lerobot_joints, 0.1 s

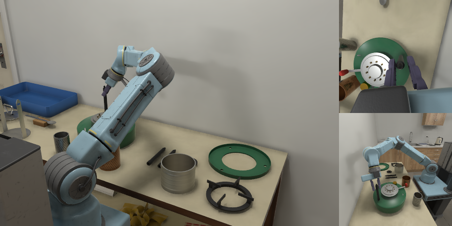R joints 19 56 74 83 -47 75 -83, 571 269 172, -17 50 -85, 95 33 1, 23. Torso joints 455. Camera -472 -569 668, 81 41 -41, 46 -89 1
{"j1.pos": 19.1, "j2.pos": 56.2, "j3.pos": 74.3, "j4.pos": 82.9, "j5.pos": -47.3, "j6.pos": 74.8, "j7.pos": -82.6, "grip.pos": 33, "t1.pos": 455.0}

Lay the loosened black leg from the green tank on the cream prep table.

{"j1.pos": 25.1, "j2.pos": 54.6, "j3.pos": 75.9, "j4.pos": 92.9, "j5.pos": -40.2, "j6.pos": 53.7, "j7.pos": -61.4, "grip.pos": 33, "t1.pos": 455.0}
